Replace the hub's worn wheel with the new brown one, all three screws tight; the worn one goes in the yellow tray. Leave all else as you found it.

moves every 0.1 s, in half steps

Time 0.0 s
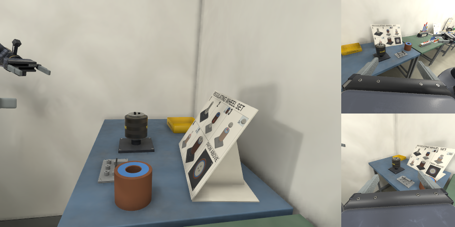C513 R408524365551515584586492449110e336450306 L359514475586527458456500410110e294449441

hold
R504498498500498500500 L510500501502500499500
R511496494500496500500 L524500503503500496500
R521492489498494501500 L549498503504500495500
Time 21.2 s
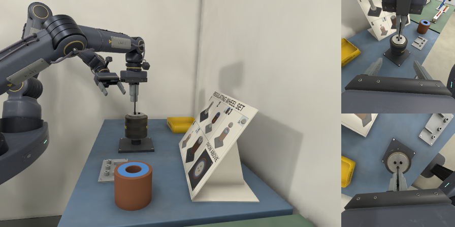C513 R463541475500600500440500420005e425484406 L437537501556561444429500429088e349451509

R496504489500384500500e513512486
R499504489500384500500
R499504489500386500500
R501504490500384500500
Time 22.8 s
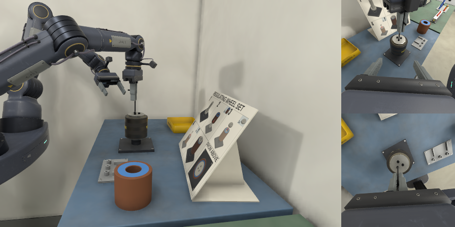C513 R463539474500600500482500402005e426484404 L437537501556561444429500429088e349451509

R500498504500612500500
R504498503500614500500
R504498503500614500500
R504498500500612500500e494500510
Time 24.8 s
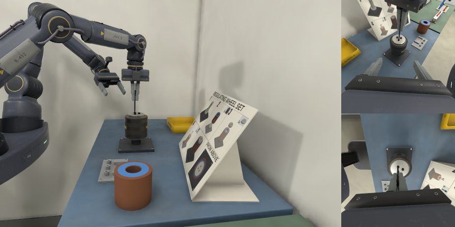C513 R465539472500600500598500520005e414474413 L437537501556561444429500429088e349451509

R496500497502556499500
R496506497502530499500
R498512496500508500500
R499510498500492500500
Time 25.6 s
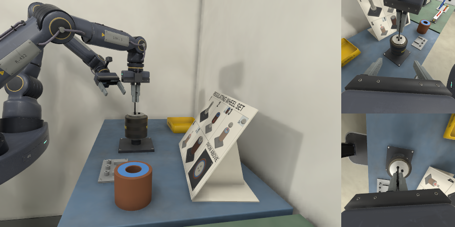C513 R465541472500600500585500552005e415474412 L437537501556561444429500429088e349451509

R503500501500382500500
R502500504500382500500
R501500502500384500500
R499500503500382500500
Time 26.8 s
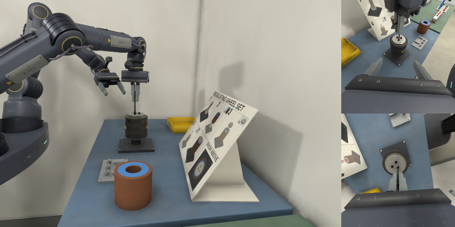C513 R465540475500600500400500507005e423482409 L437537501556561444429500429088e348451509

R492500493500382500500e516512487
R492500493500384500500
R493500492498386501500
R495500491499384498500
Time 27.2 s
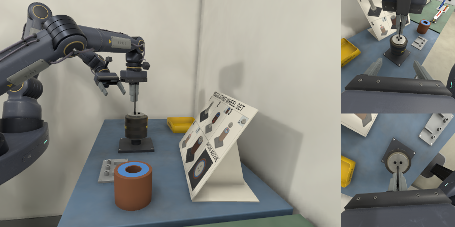C513 R463540475500600500441500420005e425484406 L437537501556561444429500429088e349451509

R497500490500384500500
R497500490500386500500
R499500489499386498500e515516490
R500500491499384498500
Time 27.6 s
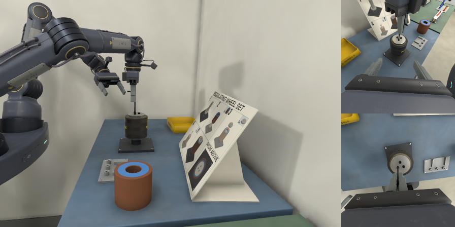C513 R463540473500600500523500403005e428486403 L437537501556561444429500429088e349451509

R501500490500390500500
R501500493500434500500
hold
hold
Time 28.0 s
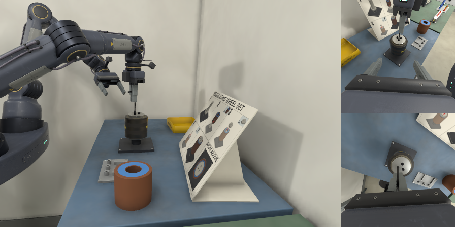C513 R463540473500600500560500420005e429487402 L437537501556561444429500429088e349451509

R499500498500500500500
hold
hold
R499492498499506498500
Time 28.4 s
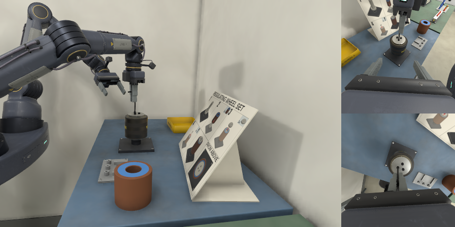C513 R463540473500600500560500420005e429487402 L437537501556561444429500429088e349451509

R499486498499518498500
R497486499500556500500
R495494503500594500500
R496498505500608500500
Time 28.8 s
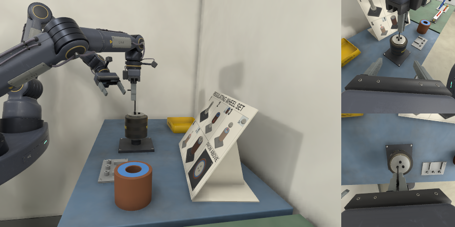C513 R463539473500600500513500401005e427485403 L437537501556561444429500429088e348451509

R498498505500610500500e492494511
R500498504500612500500
R501498502500614500500
R501498502499614498500
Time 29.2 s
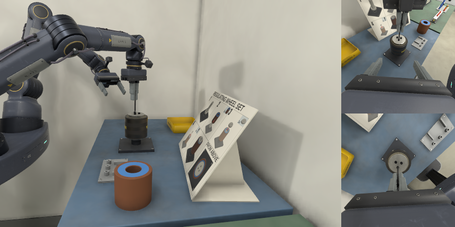C513 R463539474500600500435500424005e425483406 L437537501556561444429500429088e349451509

R502498504499614498500e492498511
R504498503500614500500
R506498499500614500500
R505498497500612500500
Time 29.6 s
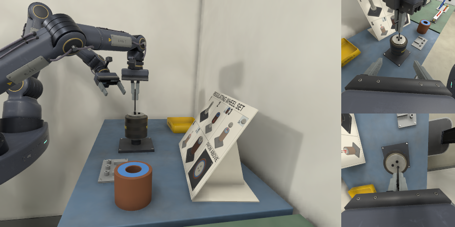C513 R464539475500600499401500489005e423482409 L437537501556561444429500429088e349451509

R504498495502614499500
R504498495502614499500
R503498494500610500500
R503498494500612500500
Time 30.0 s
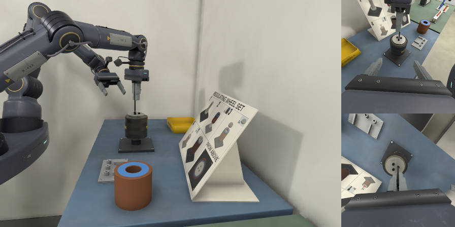C513 R466539475500600500434500575005e421480410 L437537501556561444429500429088e349451509

R501498493500614500500e493494504
R500498491500614500500
R499498489500614500500
R497498490500610500500
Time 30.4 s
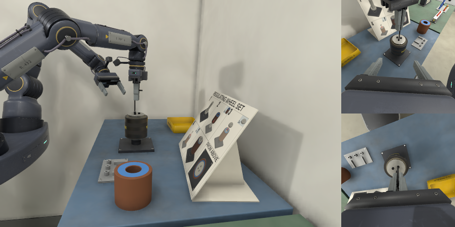C513 R466539473500600500514500599005e419478411 L437537501556561444429500429088e349451509

R495498491500614500500
R496498493500614500500
R494498494500612500500e489492501
R492498493500612500500
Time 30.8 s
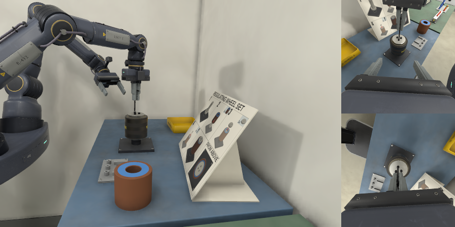C513 R465539472499600500584501554005e416475412 L437537501556561444429500429088e349451509

R493498495500606500500
R494498497499584498500
R495500496499556498500
R496506497502530499500
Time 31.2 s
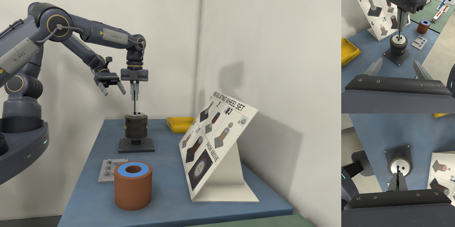C513 R464539472500600500600500502005e413473413 L437537501556561444429500429088e349451509

R499512498502508499500
R499510498500492500500
R499502498500474500500
R501500497500438500500
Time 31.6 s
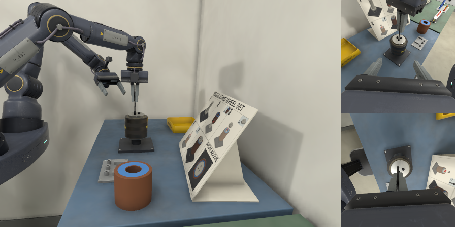C513 R465540472500600500600500509005e413473413 L437537501556561444429500429088e349451509

R504500498500402500500
R504500500500388500500
R503500501500386500500
R502500504500386500500
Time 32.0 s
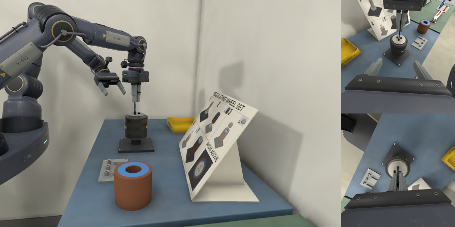C513 R466540473500600500563500578005e416476411 L437537501556561444429500429088e349451509

R502500504500386500500e522522495
R499500503500382500500
R497500504500384500500
R497500504498384501500
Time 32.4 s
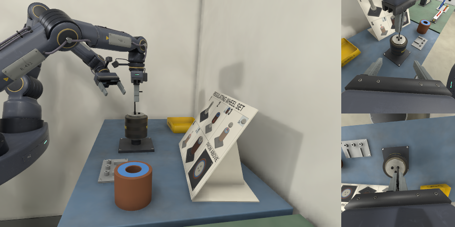C513 R466540474500600500469500595005e420479410 L437537501556561444429500429088e348451509

R495500503498384501500
R494500501500386500500
R493500499500384500500
R493500499500386500500
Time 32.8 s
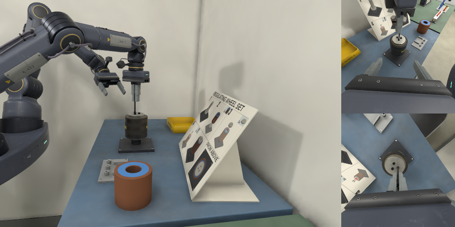C513 R465540475501600500412500547005e422481409 L437537501556561444429500429088e348451509

R492500498498386501500e516514491
R491500496498384501500
R493500495500384500500
R492500493500384500500
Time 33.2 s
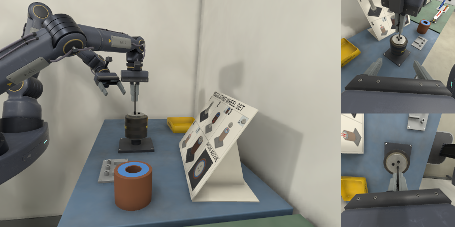C513 R464540475500600500411500454005e424483407 L437537501556561444429500429088e349451509

R493500492498382501500
R495500491498382501500
R497500490500384500500e514516488
R497500490500384500500e515516485
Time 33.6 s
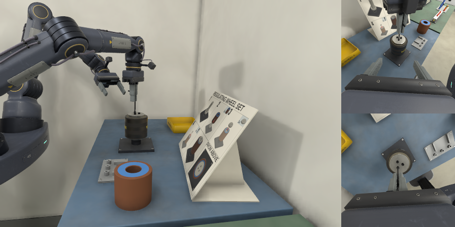C513 R463540474500600500479500402005e427485404 L437537501556561444429500429088e349451509

R499500489500384500500e514514488
R500500491500384500500e510512490
R501500490500392500500e510514493
R501500493499432498500
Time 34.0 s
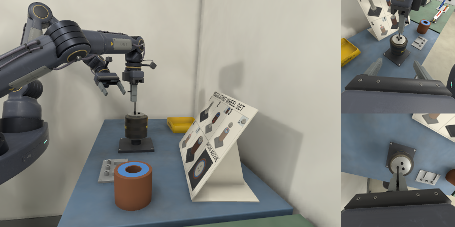C513 R463540473500600500556500417005e429487402 L437537501556561444429500429088e349451509

R500500496499476498500
R498500496500496500500
hold
hold
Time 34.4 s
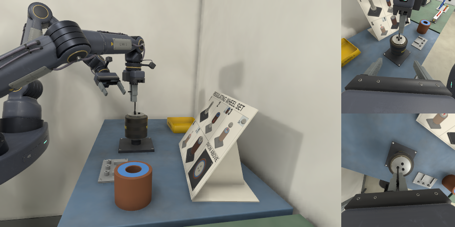C513 R463540473500600500560500420005e429488402 L437537501556561444429500429088e349451509

R499494498500506500500
R499486498500518500500
R497486499499556498500
R495492503499592498500
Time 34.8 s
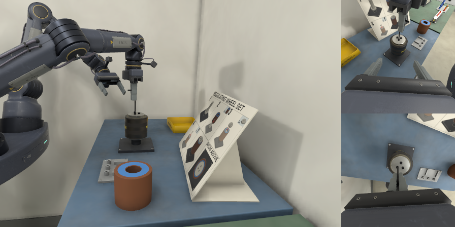C513 R463539473500600500533500406005e428486402 L437537501556561444429500429088e349451509

R496496505500608500500
R498498505500612500500
R500498504500614500500e493496513
R500498504500610500500
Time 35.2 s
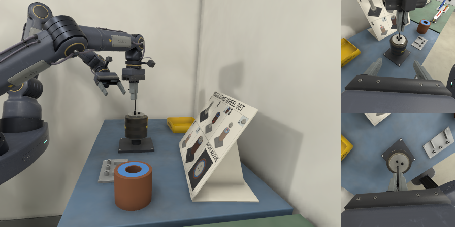C513 R463538474500600500451500413005e426484405 L437537501556561444429500429088e349451509

R501500502500612500500
R503498501500612500500
R504498500502614499500
R504498500499612498500e493500508
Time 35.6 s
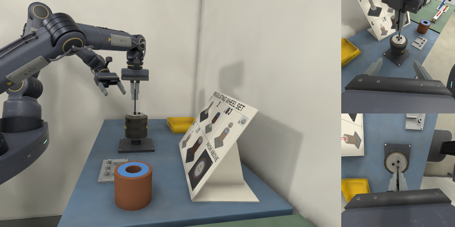C513 R464538475500600500402500479005e424482407 L437537501556561444429500429088e349451509

R504498498500612500500
R505500497500612500500
R504498495500612500500
R502498495500612500500
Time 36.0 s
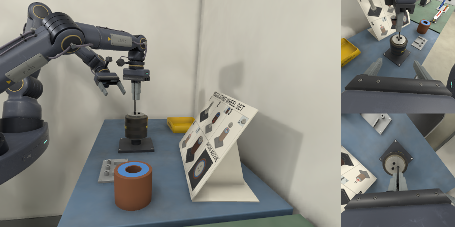C513 R465539475500600500420500560005e422481410 L437537501556561444429500429088e349451509

R502498492500614500500
R502498492500612500500
R501498493502610499500
R500498491502614499500
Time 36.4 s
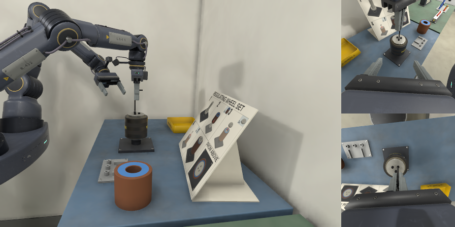C513 R466539474500600500493500600005e420479411 L437537501556561444429500429088e349451509

R497498490500614500500e491492500
R495498491500610500500e492492502
R495498491500610500500e489490504
R493498492500614500500e487488505
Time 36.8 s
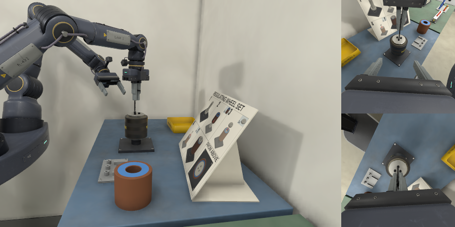C513 R466538472500600500571500571005e417476411 L437537501556561444429500429088e349451509

R493498495500612500500e486488508
R494498497500606500500e486490508
R494498497500582500500
R495498496500556500500
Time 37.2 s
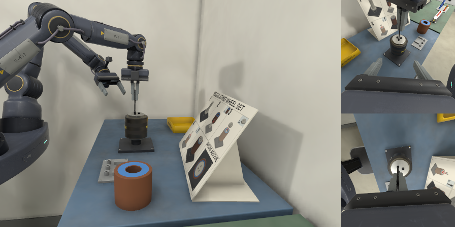C513 R465538472499600500600501508005e414474412 L437537501556561444429500429088e349451509

R496506497500528500500
R496512497
R499510498500492500500
R501502497500474500500
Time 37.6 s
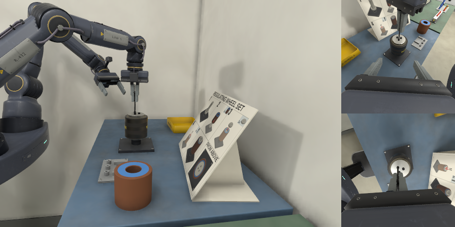C513 R465540472500600500600500506005e414474413 L437537501556561444429500429088e349451509

R501500497500438500500
R504500498500402500500
R504500500500386500500
R503500501500384500500
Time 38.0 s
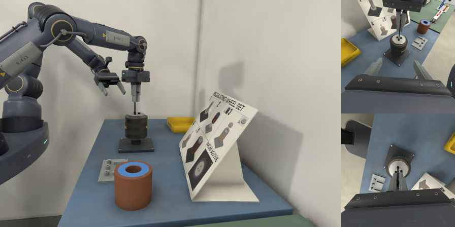C513 R466540472500600500571500571005e416475412 L437537501556561444429500429088e349451509

R501500502500382500500
R501500502500386500500e521520493
R499500503500386500500
R497500504501384502500
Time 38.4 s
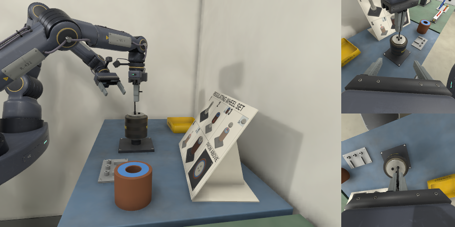C513 R466540474500600500503500600005e420479410 L437537501556561444429500429088e349451509

R497500504500384500500
R495500503500386500500
R494500501500382500500
R494500501498384501500
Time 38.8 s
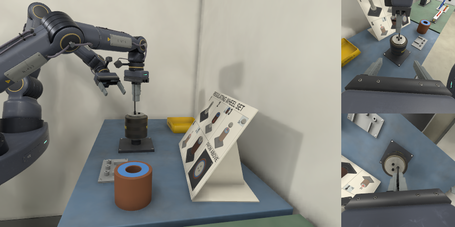C513 R465540475500600500418500557005e422481409 L437537501556561444429500429088e349451509

R493500499498386501500
R492500498500384500500e515514490
R491500496500384500500
R493500495500386500500
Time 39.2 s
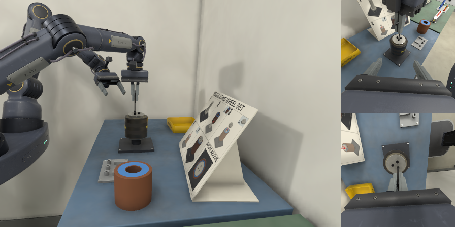C513 R464540475500600500401500484005e424483407 L437537501556561444429500429088e349451509

R492500493500384500500
R493500492500384500500
R495500491498386501500
R495500491499386498500e515514490
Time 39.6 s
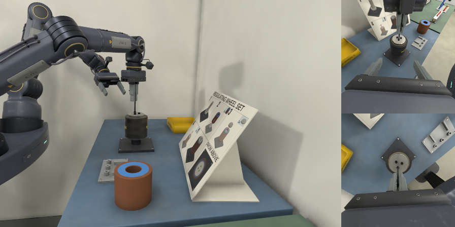C513 R463540474500600500458500409005e426484405 L437537501556561444429500429088e349451509

R497500490499384498500
R499500489500384500500
R501500490500384500500
R501500490500392500500
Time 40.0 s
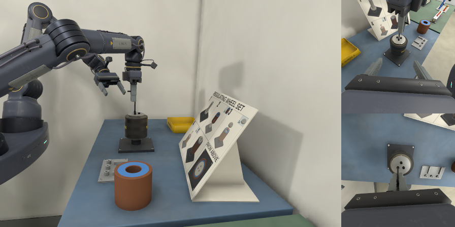C513 R463540473500600500534500406005e429487402 L437537501556561444429500429088e349451509

R501500493500434500500
hold
hold
R498500496499500498500
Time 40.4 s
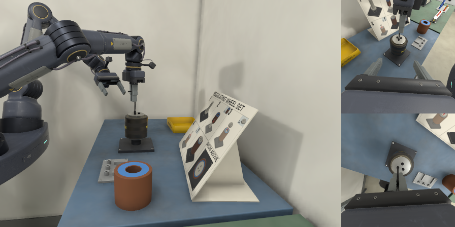C513 R463540473500600501560501420005e429487402 L437537501556561444429500429088e349451509

hold
hold
R499492498498506501500
R499486498498518501500
